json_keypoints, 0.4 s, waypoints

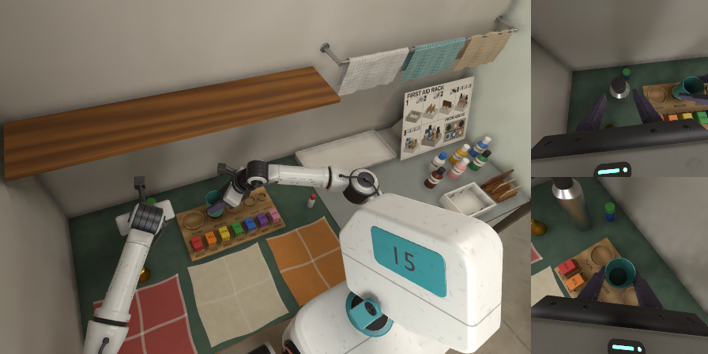R 607 124 851, 36 35 -87, 70 -71 0, 60. L 584 350 953, 58 0 -82, 0 -100 0, 61. Base. Camera 39 354 1792, 50 -37 -79, -47 -88 12
{"right": {"points": [564.5, 81.8, 954.9, 579.1, 152.2, 850.9, 635.2, 95.6, 851.0]}, "left": {"points": [515.2, 350.1, 1051.1, 584.2, 309.4, 953.0, 584.1, 390.8, 952.9]}, "base": [0.0, 0.0, 0.000]}

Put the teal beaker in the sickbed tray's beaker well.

{"right": {"points": [564.6, 81.7, 945.1, 582.7, 148.7, 841.2, 631.8, 99.1, 841.2]}, "left": {"points": [515.4, 350.2, 1051.3, 584.5, 309.4, 953.2, 584.4, 390.8, 953.0]}}
